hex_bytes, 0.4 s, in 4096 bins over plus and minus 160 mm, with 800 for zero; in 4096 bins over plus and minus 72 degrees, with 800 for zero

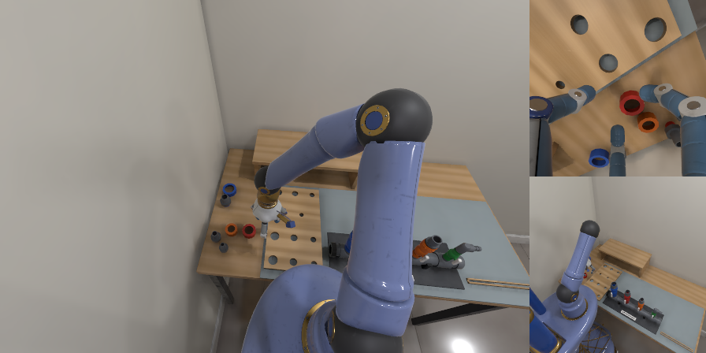R 7 724 363, -1 100 2, -95 0 -33, 56, tips 0 -36 146, 32 18 147, -31 18 146. Base. Camera 842, 0 79 62, 100 0 0

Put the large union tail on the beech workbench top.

A114595BE8027FD9BE9A6800800800800800800800800800800800800
